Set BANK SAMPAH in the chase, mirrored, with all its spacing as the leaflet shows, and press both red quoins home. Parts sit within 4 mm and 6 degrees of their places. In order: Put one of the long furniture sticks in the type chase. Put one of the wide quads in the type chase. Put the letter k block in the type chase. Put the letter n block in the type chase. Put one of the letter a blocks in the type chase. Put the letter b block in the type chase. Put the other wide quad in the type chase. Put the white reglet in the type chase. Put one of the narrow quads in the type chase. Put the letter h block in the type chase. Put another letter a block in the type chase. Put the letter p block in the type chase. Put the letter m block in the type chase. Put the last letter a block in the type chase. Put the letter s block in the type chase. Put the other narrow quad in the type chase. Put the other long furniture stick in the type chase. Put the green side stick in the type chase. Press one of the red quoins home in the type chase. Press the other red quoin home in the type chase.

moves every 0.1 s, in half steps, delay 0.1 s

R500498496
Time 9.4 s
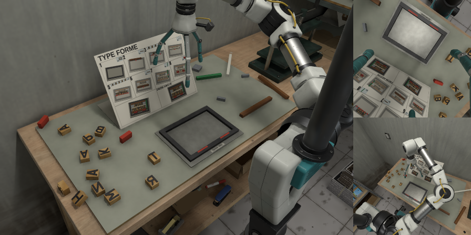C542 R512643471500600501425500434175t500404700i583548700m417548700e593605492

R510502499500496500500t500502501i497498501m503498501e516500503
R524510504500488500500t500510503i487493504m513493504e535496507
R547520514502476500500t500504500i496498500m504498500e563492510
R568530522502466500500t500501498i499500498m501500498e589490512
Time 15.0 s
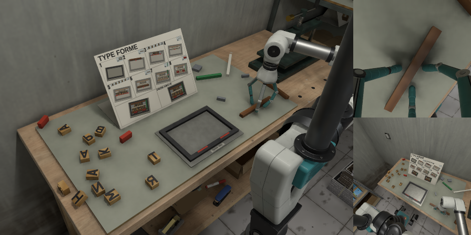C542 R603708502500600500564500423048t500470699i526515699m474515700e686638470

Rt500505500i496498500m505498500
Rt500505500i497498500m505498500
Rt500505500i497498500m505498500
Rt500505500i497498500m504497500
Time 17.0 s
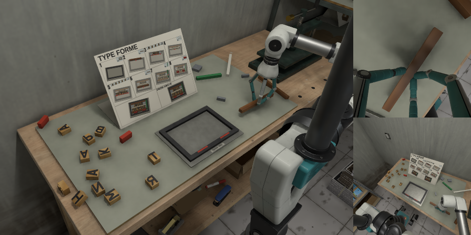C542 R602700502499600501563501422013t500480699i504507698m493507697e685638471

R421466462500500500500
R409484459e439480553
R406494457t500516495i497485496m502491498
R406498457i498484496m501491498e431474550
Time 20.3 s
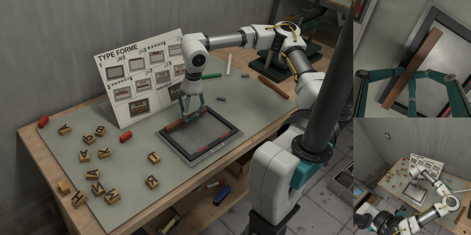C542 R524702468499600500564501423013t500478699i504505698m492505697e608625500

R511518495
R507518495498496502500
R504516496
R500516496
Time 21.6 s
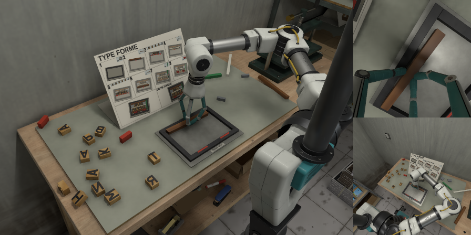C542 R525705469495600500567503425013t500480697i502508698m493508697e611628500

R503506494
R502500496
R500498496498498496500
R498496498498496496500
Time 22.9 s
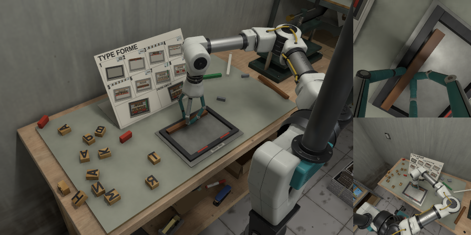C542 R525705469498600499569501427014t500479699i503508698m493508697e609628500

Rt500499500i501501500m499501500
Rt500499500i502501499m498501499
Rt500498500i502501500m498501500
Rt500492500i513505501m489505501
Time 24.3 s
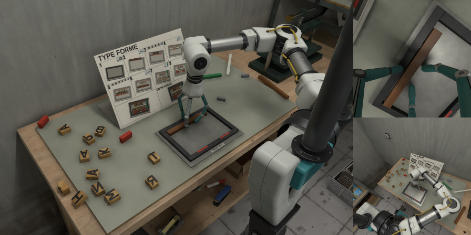C542 R525705469498600499569501427046t500471699i525515699m474514699e610628500

R505434509502512500500t500498500
R512424523502522498500t500497500i503502500m498501500
R520432542502532498500
R527448557500538498500t500498500i502501500m498501500e542478498
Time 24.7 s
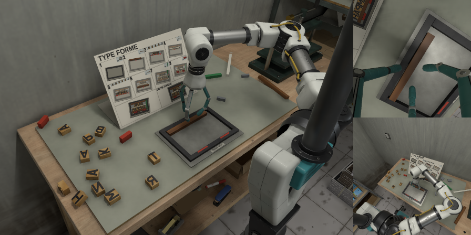C542 R526695471498600500563501422052t500467699i528516699m472516699e611624500

R532466565500542498500
R536476570500544498500t500498500i502501500m498501500
R534478569500544498500
R534480569500544498500t500498500i502501500m498501500
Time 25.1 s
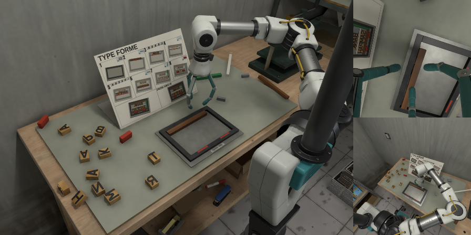C542 R531689483499600500543501410057t500465699i530517699m470517699e618621499

R533480571502544500500m498501500
R536480570502544500500t500498500i502501500m498501500
R538480570502544500500m498501500
R538480570500544500500t500497500i502501500m498501500
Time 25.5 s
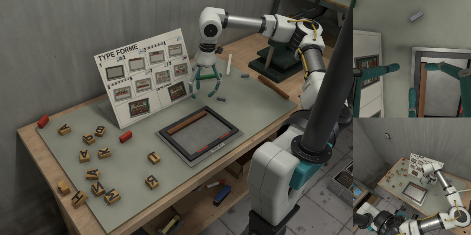C542 R537686495499600500518501402061t500463699i532518699m468518699e625621499

R535480572500544500500
R533480571500544500500i502501500m498501500e529496495
R530482563502540498500
R525484553502534498500t500499500
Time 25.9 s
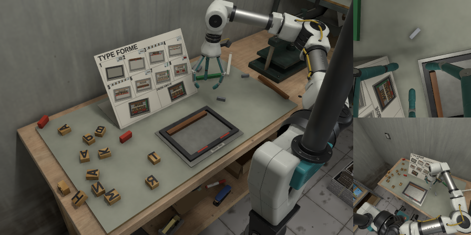C542 R542683508499600500493500400066t500461699i534519699m466520699e631621498

R518486540502526498500
R513488529500518500500
R508492517500512500500
hold
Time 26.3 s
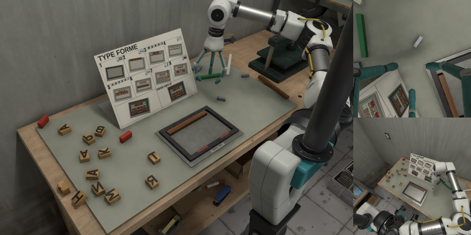C542 R546681515500600500478500402067t500460699i534520699m466520699e633620497

hold
hold
B500499500
B500492500
B500479500
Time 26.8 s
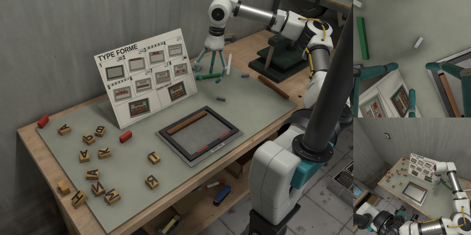C542 R546681516500600500476500403067t500460699i534520699m466520699e633620497

R504498500 B500464500
B500452500
R511502507500500502500 B500446500
B500445500
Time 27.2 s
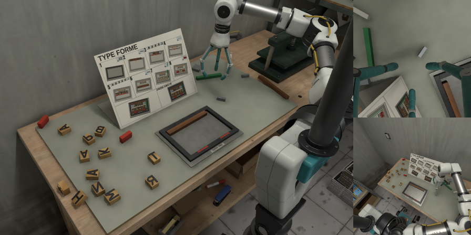C542 R555681523500600501477501403067t500460699i534520699m466520699e644621506

B500450500
B500459500
B500472500
B500487500
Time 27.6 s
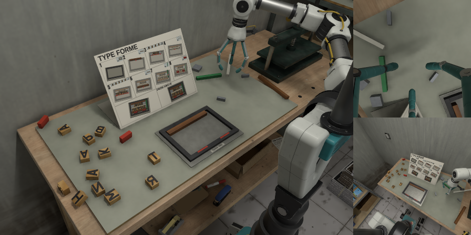C542 R573682540499600500476500403067t500460699i534520699m466520699e660621520

hold
hold
hold
hold
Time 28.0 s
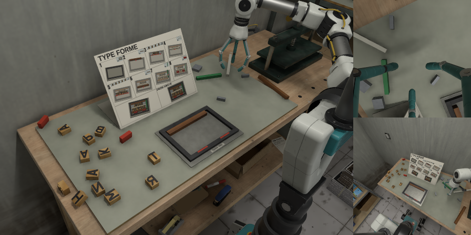C542 R573681540500600501477501403067t500460699i534520699m466520699e660620522

hold
hold
hold
hold
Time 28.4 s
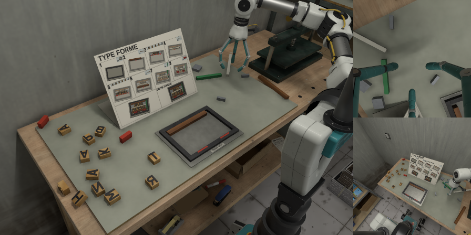C542 R574681540499600501476501403067t500460699i534520699m466520699e662620522

hold
R487502511500502500500
R475506528500506500500
R455514550500510500500
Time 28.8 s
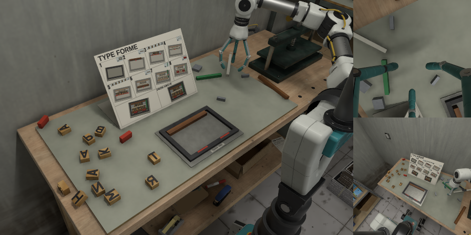C542 R574681541499600501476501403067t500460699i534520699m466520699e662620522

R441518567500514500500
R433524576500514500500
R428526582502516500500
R428528584502516500500
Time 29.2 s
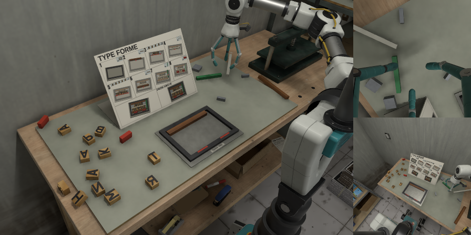C542 R566684551500600500470500405067t500460699i534520699m466520699e651621524

R428528584502516500500
R428532582502514500500
R428534578502510500500
R435536568504508500500
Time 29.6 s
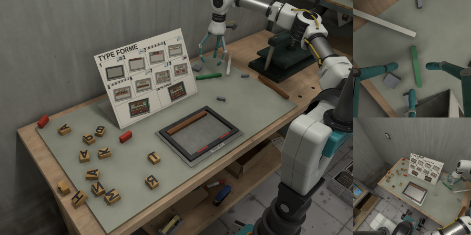C542 R554690566500600499461499408067t500460699i534520699m466520699e633624524

R444532557504506500500t500501500i499500500m501500500
R458526542i500500501m501500500
R469518529m500500501
R482510516m499500500
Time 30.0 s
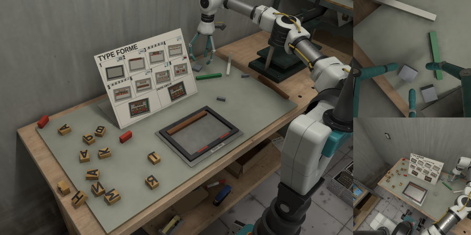C542 R544696577500600500458500409066t500461699i534520699m466520699e614628520

R491504505
hold
hold
Rm501500500
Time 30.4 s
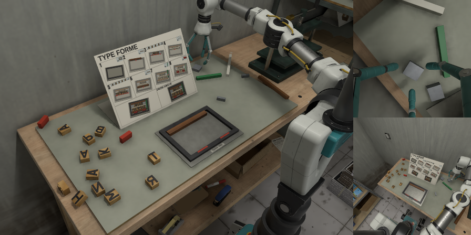C542 R541697579500600500458500409067t500461699i534520700m465520699e608629518

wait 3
R502496496
R504496496
R504496496500502500500
hold
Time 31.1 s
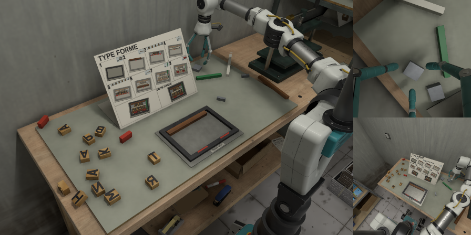C542 R541697579500600501458501409066t500461699i534520700m466520699e609629519

hold
hold
R497506494
R495516493
R491530491500502502500
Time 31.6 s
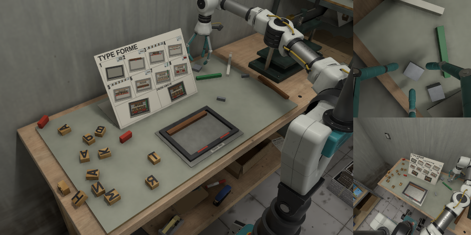C542 R541697579500600500457500410066t500461699i534520700m466520699e609629519

R489540491502504502500
R491542491
R495538493
R499530494
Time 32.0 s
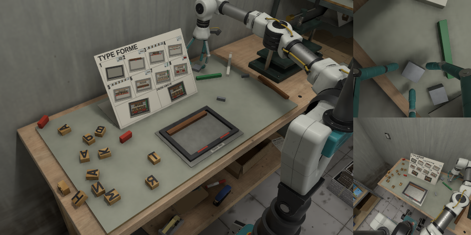C542 R540704579499600501456500410066t500461699i534520700m466520699e609633519

R501522494
R500512496500500500500
hold
hold
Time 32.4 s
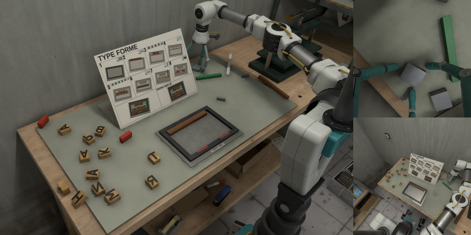C542 R539708579499600501455501411066t500461699i534520700m466520699e609635519

hold
hold
Rt500502500i497498499m502498500
Rt500505500i495497499m504497500
Rm504497500
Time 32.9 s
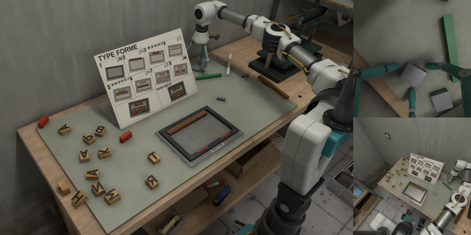C542 R539709579499600501455500411065t500461699i534519700m466519699e608635519

Rt500505500i496498500m504498500
Rt500504500i496498500m504498500
Rt500504500i496498500m505498500
Rt500504500i496498500m504498500
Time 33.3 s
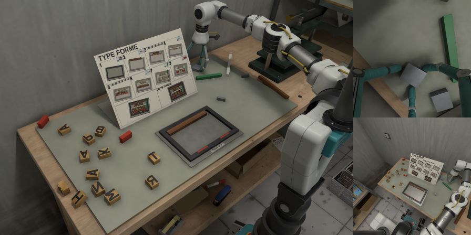C542 R539709579499600501455500411052t500468699i528516699m472516700e608635519

Rt500504500i496498500m504497500
Rt500504500i501500500m504497500
Rt500504500m501500500
Rt500501500i498499500m503499499
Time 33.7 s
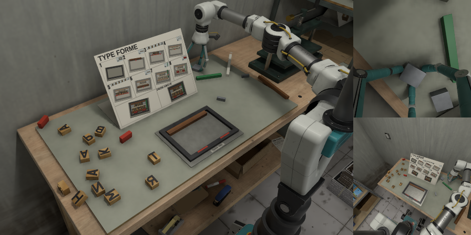C542 R539709579499600501455500411044t500473699i526515699m475514700e608635519

Rt500503499i490495498m507496498
Rt500507498i485492496m513493496
Rt500510497i485492496m515492496
Rm515494496
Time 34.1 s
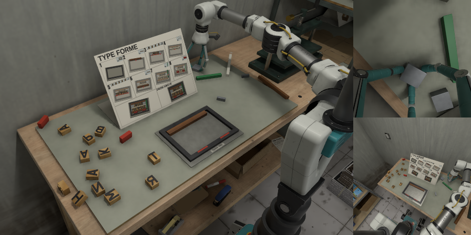C542 R539709579499600501455500411041t500475699i525514699m476512699e608635519

hold
Rm515494496
R503486494
R505468494500500498500
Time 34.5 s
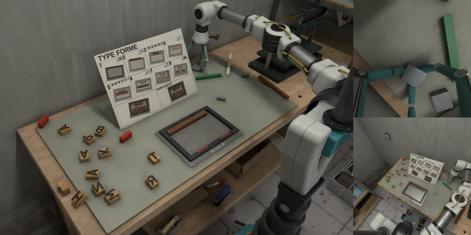C542 R539709579499600501455500411039t500477698i525513699m477512699e608635519

R511446485500502498500
R525430470500504498500t500507499i485495497
R543432450500508500500
R559452431500512500500e616464529
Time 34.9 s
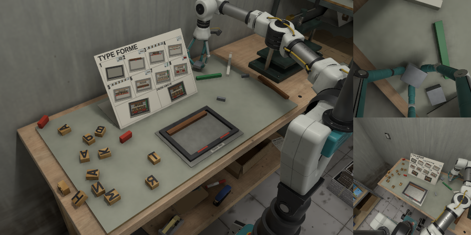C542 R541701576500600501454501411039t500477698i525513699m477512699e611631520

R570472416500516500500
R573486408498518500500t500506498m516494495
R571488404498518500500
R571488402498518500500
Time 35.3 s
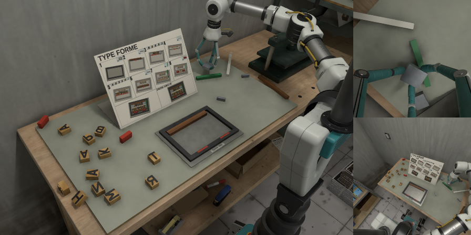C542 R552696564500600502447502416039t500477698i525513700m477512699e632626524

R568492400498516500500
R564494400496516500500i484495496m516495496
R558496397496516500500
R556498395496518500500
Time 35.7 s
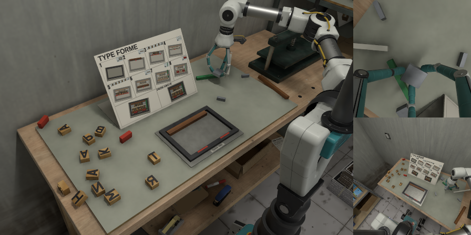C542 R564695548500600502439501421039t500477698i525513700m477512699e649624524

R552500392498518500500
R550502392498518500500
R547502390498516498500e553502491
R545502390498516498500
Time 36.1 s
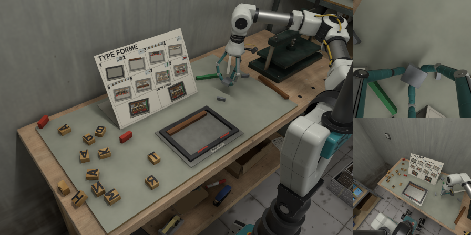C542 R573696531500600501431501428039t500477698i525514700m477513699e661625523

R540502395498516498500
R537504407498514500500
R529502424498512500500
R522502442498508500500t500504499i483495495
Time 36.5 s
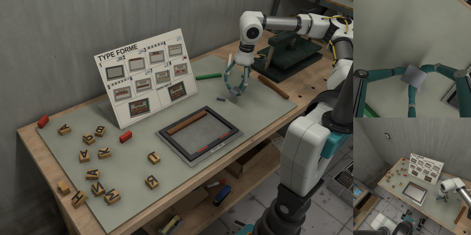C542 R579697514500600501425501434039t500478698i525514700m477513699e668625522

R514500459
hold
R503498488m516496495
hold
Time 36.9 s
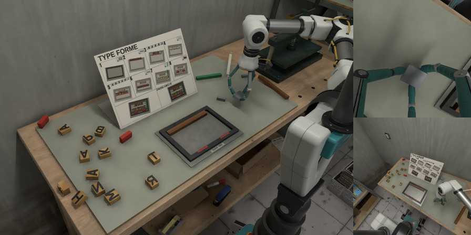C542 R582697508500600501423501436039t500477698i524513699m477512699e670626521

Rm516496496
hold
hold
Rm517496496
R498498498
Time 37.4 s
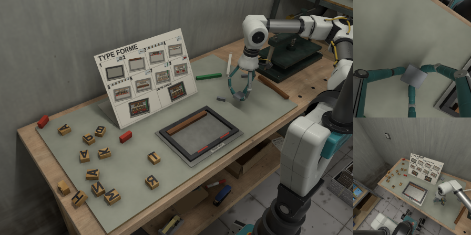C542 R582697508500600500423501436039t500477698i524514699m477513699e670626521

hold
Rt500503500
hold
Ri483496495
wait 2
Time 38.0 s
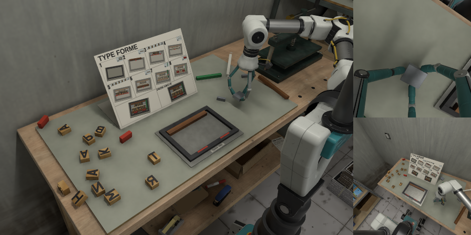C542 R582697508500600500423501436039t500477699i524514699m477513699e670626521

B500502500
B500509500
B500520500
R495496493 B500532500
